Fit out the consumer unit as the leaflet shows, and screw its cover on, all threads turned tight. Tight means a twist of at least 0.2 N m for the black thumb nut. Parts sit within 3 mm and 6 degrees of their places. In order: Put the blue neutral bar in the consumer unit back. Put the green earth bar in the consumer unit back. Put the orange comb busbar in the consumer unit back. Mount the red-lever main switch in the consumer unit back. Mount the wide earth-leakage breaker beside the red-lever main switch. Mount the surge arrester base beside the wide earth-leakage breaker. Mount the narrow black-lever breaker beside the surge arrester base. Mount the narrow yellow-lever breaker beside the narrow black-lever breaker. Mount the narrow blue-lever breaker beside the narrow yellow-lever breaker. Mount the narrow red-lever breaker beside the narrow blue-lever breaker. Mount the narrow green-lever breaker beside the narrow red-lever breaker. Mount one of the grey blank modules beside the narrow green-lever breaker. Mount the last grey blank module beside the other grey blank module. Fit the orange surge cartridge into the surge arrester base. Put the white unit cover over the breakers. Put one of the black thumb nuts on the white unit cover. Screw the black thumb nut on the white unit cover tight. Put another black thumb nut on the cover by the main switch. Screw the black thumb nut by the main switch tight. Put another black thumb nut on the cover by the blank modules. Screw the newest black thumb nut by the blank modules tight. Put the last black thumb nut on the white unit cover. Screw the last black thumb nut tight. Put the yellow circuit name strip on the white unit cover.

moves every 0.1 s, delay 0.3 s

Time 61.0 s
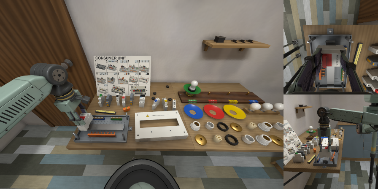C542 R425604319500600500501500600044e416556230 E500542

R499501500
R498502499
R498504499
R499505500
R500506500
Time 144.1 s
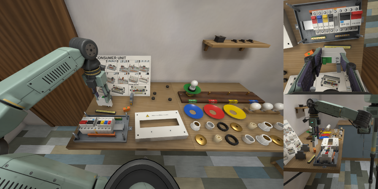C542 R449588341499600501402499518044e416551260 E500542

R508500489500519499500
R507500489500519499500e498503494
R508499489500520500500e501492491
R509499489500520500500e502490491
R508500490500519500500
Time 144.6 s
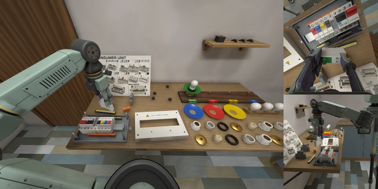C542 R453588334500600500416500554044e416551256 E500542

R508500490500519500500
R508499489499519500500
R508499489499519500500e501499494
R508500490500519500500e503491490
R507499489500520500500
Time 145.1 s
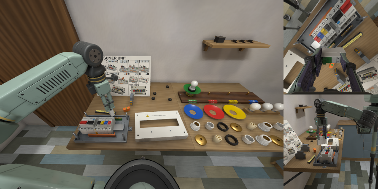C542 R457588329500600501438499578044e415552253 E500542

R507498489500520499500
R508500490500519499500e498506498
R508499490499519500500e502494493
R508499489499519500500e503491492
R508499489500519500500
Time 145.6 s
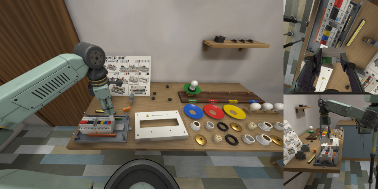C542 R462588324500600501470499595044e415551250 E500542

R507501491500518500500
R503509494500511500500
R499517497
R496522500e500502492
R496522501e502493489
